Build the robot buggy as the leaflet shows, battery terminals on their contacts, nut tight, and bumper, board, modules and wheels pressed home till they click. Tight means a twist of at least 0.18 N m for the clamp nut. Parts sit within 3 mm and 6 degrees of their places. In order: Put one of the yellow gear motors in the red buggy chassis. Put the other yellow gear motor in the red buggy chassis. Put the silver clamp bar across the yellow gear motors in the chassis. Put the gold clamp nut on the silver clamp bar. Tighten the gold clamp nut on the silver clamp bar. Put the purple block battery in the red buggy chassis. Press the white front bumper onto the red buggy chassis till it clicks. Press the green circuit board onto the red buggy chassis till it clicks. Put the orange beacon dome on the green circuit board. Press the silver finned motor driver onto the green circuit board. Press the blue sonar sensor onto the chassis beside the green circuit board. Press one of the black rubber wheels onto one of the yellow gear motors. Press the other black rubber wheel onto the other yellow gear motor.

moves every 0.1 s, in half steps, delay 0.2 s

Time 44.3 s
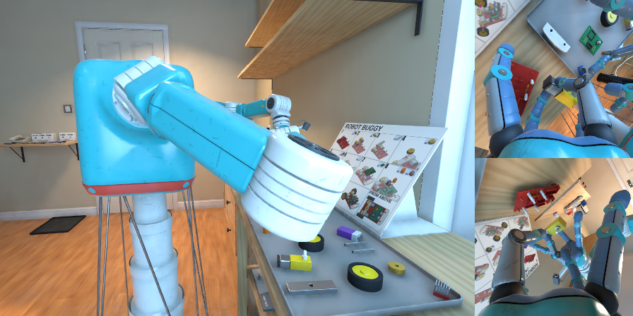C510 R533535434512538592490408539037t500475623i592500612m500525623r405500609e516518313 L541539451507591459517458411011t500512622i576500621m500487622r419500620e494497531

hold
R498498490496500500500t500495500i505500496m500505500 L496498503500504500500
R498498481490500502500 L496498507503510499500
R499498470488502503500 L496500509505516498500
R499498462483502503500 L495502511508520497500
R498500454480502504500 L494502513509524495500
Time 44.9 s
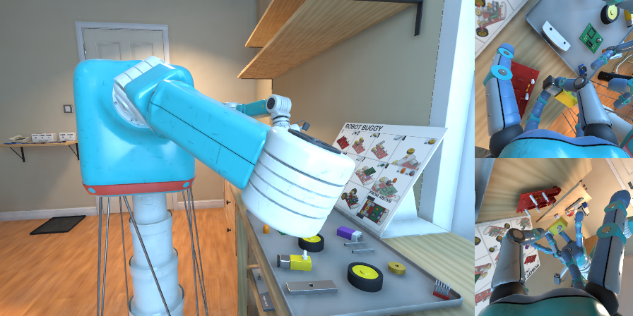C510 R533536431512542590491410543044t500471623i594500610m500528623r405500609e516513311 L541540452506591459512459410011t500512622i576500621m500487622r419500620e494497531

R497500452478502505500 L493502514509526495500
R500500451478502505500 L492504516511526496500
R500500449476502504500 L494504517511528496500
R500500449476502504500 L495504515508528497500
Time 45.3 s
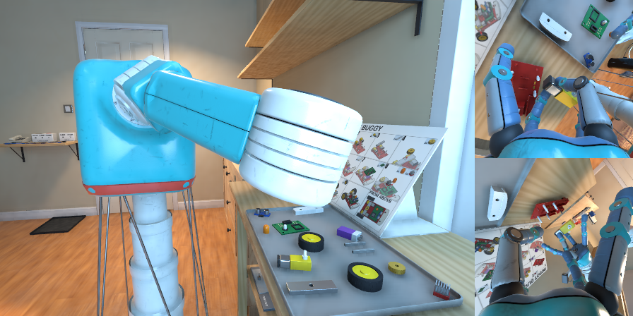C510 R533537421512556582495418557046t500470623i596500609m500530623r405500609e514502305 L539541456502594465494465407011t500512622i576500621m500487622r419500620e494496531

R498500450478502505500 L493504514508528497500
R498502450478502505500 L493506514511528496500
R499502448476502504500 L494504513511526496500
R499500448476502504500 L493504514511526496500
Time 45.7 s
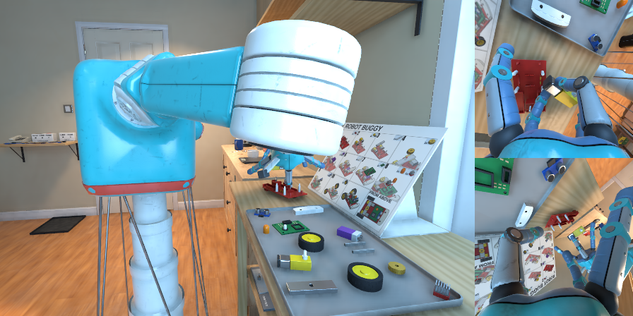C510 R533538409511570571499429570046t500470623i596500609m500530623r405500609e511492301 L538543459497596472472472408011t500512622i576500621m500487622r419500620e494495530

R498500450478502505500 L492504516509528495500
R498506450478502505500 L492504516509528495500
R498510450476502504500 L491504513509528495500
R500514449476502504500 L493504514511528496500
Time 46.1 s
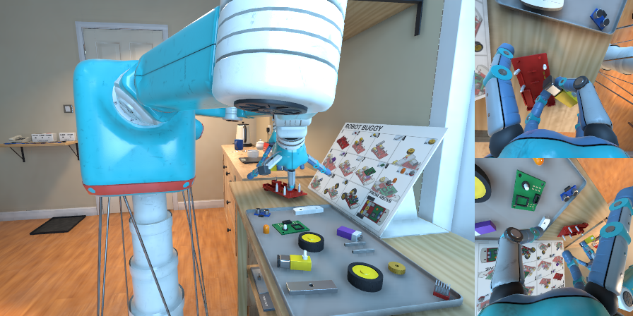C510 R532539398509581558502442581046t500470623i596500609m500530623r405500609e507484298 L537545463495598480453480414011t500512622i576500621m500487622r419500620e494494530

R502518450479502503500 L492504516511526496500
R502520450478502505500 L492504516510526498500
R500518451476502504500 L493504514508528497500
R500518451476502504500 L493502514509528495500
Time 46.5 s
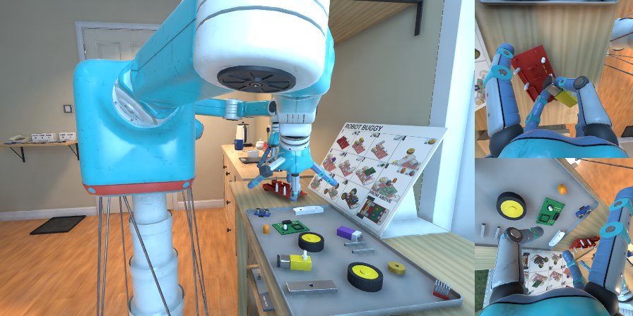C510 R532544386507590542505457590046t500470623i596500609m500530623r405500609e505481297 L536547466495599488435488425011t500512622i576500621m500487622r419500620e494493530

R498520450476502504500 L491502513511528496500
R496522449476502504500 L493504514511528496500
R498522450478502505500 L493504514509526495500
R499520448478502505500 L492506516508524497500
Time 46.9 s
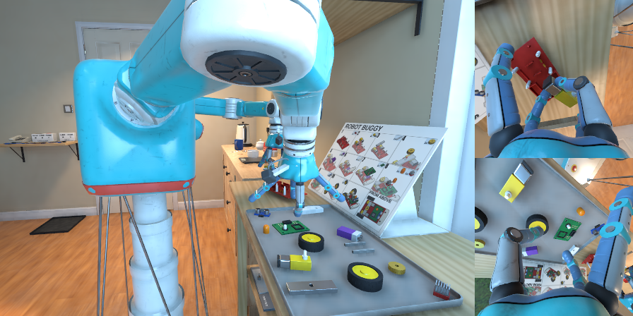C510 R532549375504597525508474596046t500470623i596500609m500530623r405500609e504480296 L534548470496600497420495440011t500512622i576500621m500487622r419500620e494492531

R498518450476502504500 L492514516508522497500
R497514456479502503500 L493526514505514498500
R500512464483502503500 L496536513
R500508473488502501500 L497532510
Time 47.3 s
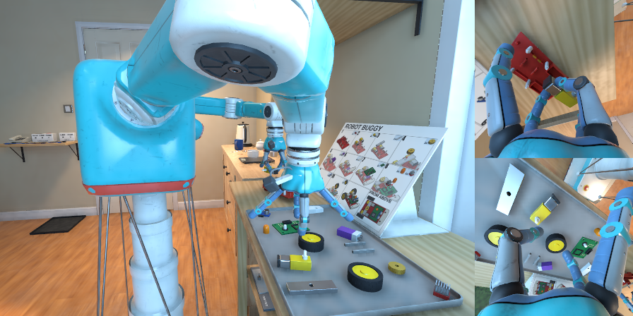C510 R531554363501600508510492599046t500470623i596500609m500530623r405500609e503480295 L533552474498600503411500455011t500512622i576500621m500487622r419500620e494493532

R499504484493500501500 L499522506
hold
R499496497 L498500499
R498496499
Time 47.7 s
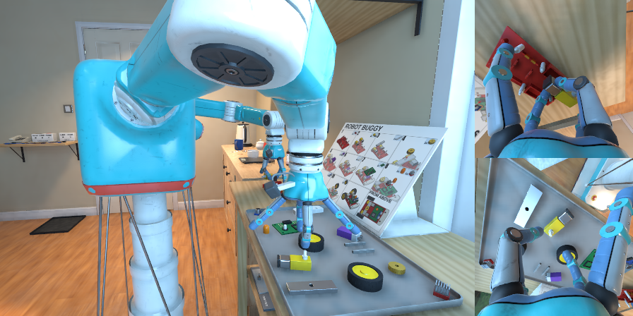C510 R531556358499600501511500599046t500470623i596500609m500530623r405500609e503481295 L533558476498600503411500455011t500512622i576500621m500487622r419500620e493496533

hold
hold
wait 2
Li513500493r494500496
Li515500491
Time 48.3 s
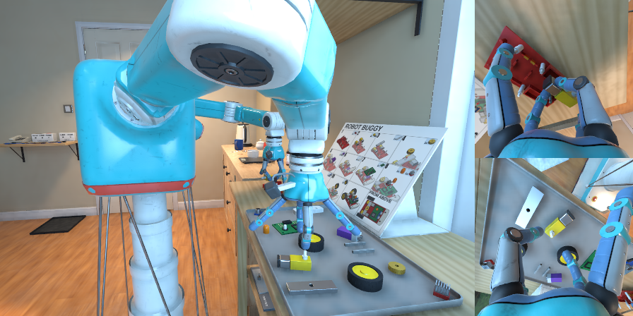C510 R531556358499600501511500599046t500470623i596500609m500530623r405500609e503480295 L533559475498600503411500455011t500512622i576500621m500487622r419500620e493496533

Li515500491
Li512500491r494500496
Li509500492r494500496
Li506500494r494500496
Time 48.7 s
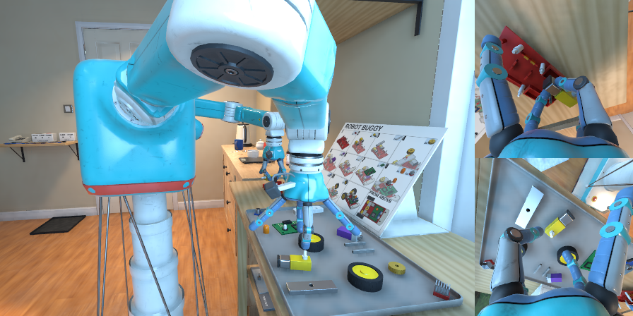C510 R531556358499600501511500599046t500470623i596500609m500530623r405500609e503480295 L533559475498600503411500455011t500512622i592500612m500487622r416500618e493496533

Lr494500496
Lr495500495
hold
hold
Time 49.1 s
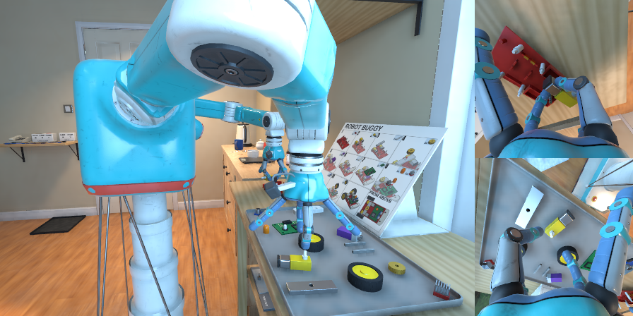C510 R531556358499600501511500599046t500470623i596500609m500530623r405500609e503480295 L533559475498600503411500455011t500512622i597500607m500487622r410500613e493496533

hold
hold
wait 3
L498498499
L500502500
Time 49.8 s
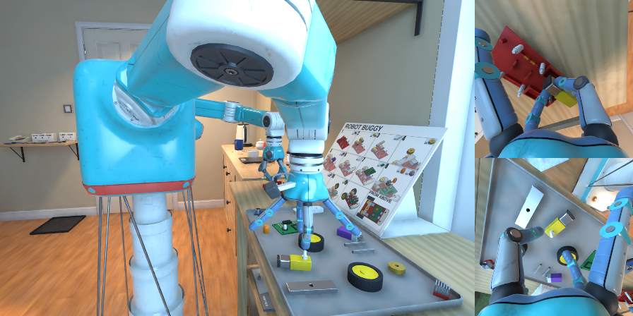C510 R531556358499600501511500599046t500470623i596500609m500530623r405500609e503480295 L533559475498600503411500455011t500512622i597500608m500487622r407500610e493496533

L500504500
L499506502
L499508502
L498508499
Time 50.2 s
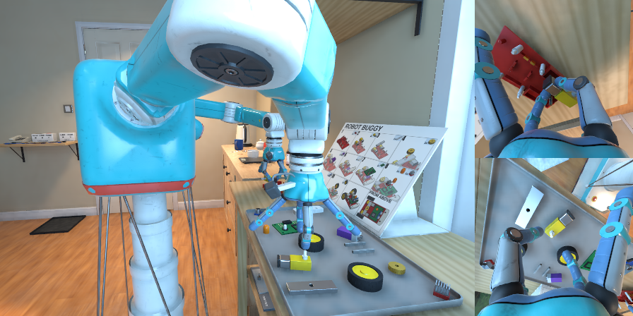C510 R531556358499600501511500599046t500470623i596500609m500530623r405500609e503480295 L533560476498600503411500455011t500512622i597500608m500487622r407500610e493497533

L498506499
L500504500
L500502500
L498500499
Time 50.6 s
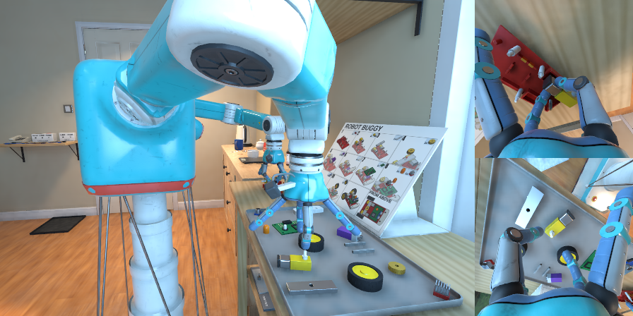C510 R531556358499600501511500599046t500470623i596500609m500530623r405500609e503480295 L533562476498600503411500455011t500512622i597500608m500487622r407500610e493498533

hold
L498498499
hold
hold
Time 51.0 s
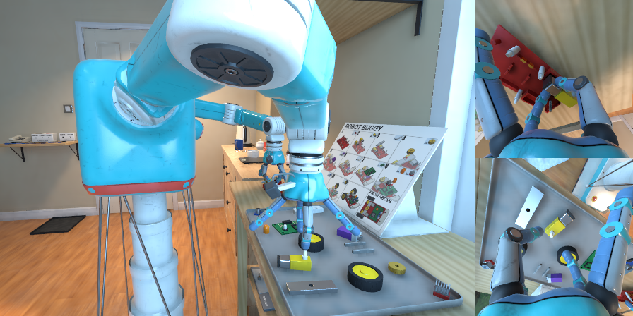C510 R531556358499600501511500599046t500470623i596500609m500530623r405500609e503480295 L533563476498600503411500455011t500512622i597500608m500487622r407500610e493498533

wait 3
L498498499
L500500500
L500502500
L500502500
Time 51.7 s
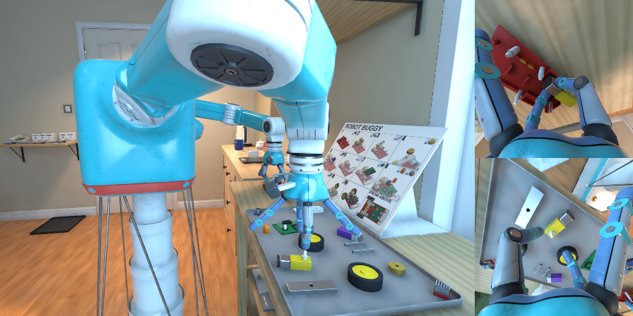C510 R531556358499600501511500599046t500470623i596500609m500530623r405500609e503480295 L533564476498600503411500455011t500512622i597500608m500487622r407500610e493498532

L498502499
L498500499
hold
hold
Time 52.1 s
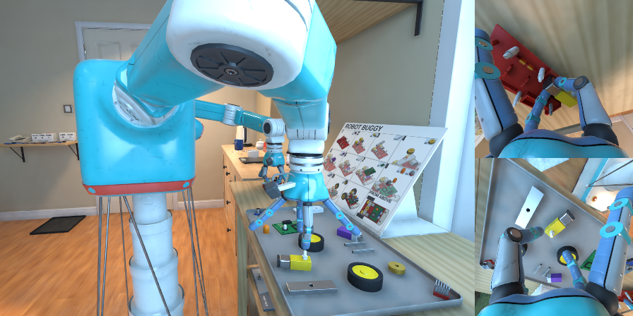C510 R531556358499600501511500599046t500470623i596500609m500530623r405500609e503480295 L533565476498600503411500455011t500512622i597500608m500487622r407500610e493499532

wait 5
L500500500
hold
L498500499
hold
hold
Lt500502497m500505496r495500496
Lt500509497m500493499
Lt500509497
Lt500509497m500493499
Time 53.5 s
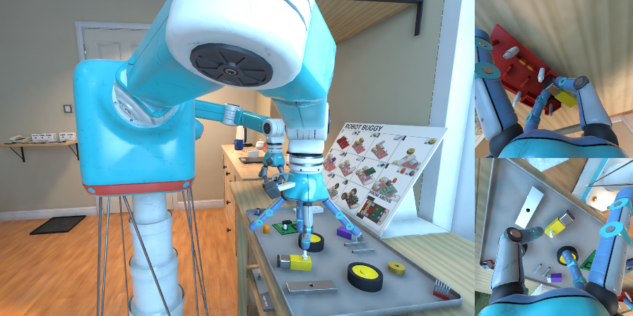C510 R531556358499600501511500599046t500470623i596500609m500530623r405500609e503480295 L534565476499600503411500455013t500514622i597500608m500487622r405500609e493499532

Lt500507501m500491500
Lt500503503m500493501
Lt500500504m500496502
Lm500499503
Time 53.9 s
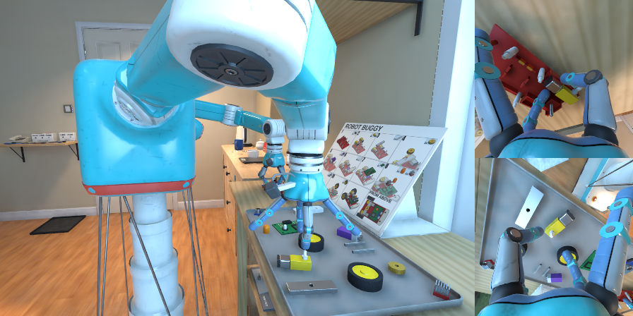C510 R531556358499600501511500599046t500470623i596500609m500530623r405500609e503480295 L533565476498600503411500455032t500524619i597500608m500479620r402500607e493499532

hold
Lm500501501
hold
hold
L500492500
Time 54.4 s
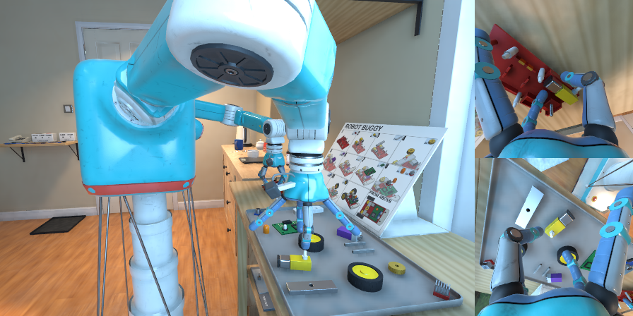C510 R531556358499600501511500599046t500470623i596500609m500530623r405500609e503480295 L533565476498600503411500455033t500523623i597500608m500477623r402500607e493499532

L500486500
L499478502
L499472502
L500466500
L498466499
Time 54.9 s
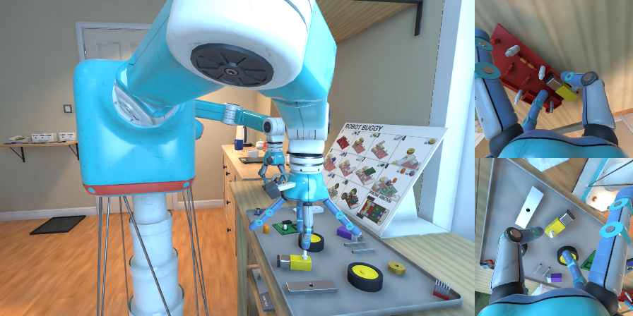C510 R531556358499600501511500599046t500470623i596500609m500530623r405500609e503480295 L534562476498600503411500455033t500523623i597500608m500477623r402500607e493497533

L498468499
L498474499
L498480499
L497486501
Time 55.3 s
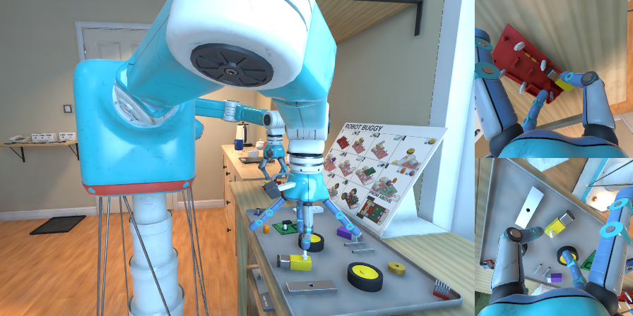C510 R531556358499600501511500599046t500470623i596500609m500530623r405500609e503480295 L534556476498600503411500455033t500523623i597500608m500477623r402500607e493494533

L497490501
hold
hold
hold
